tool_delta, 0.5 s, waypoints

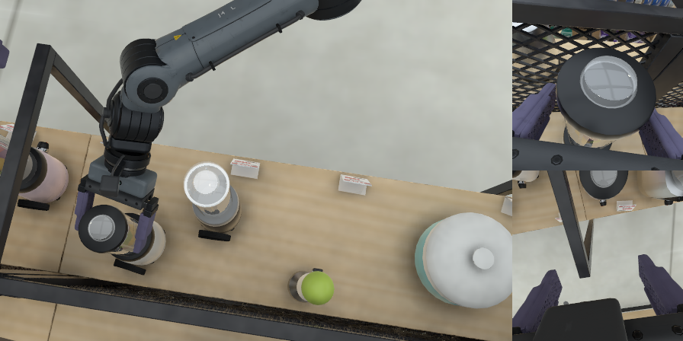R -410 647 319, 0 100 0, -99 0 15, 94. L -235 820 80, -29 57 -77, -94 0 35, 94. Base. Camera 1069, 1 98 22, 100 -1 0

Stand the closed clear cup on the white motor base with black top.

L484498422500500500500 B500500500
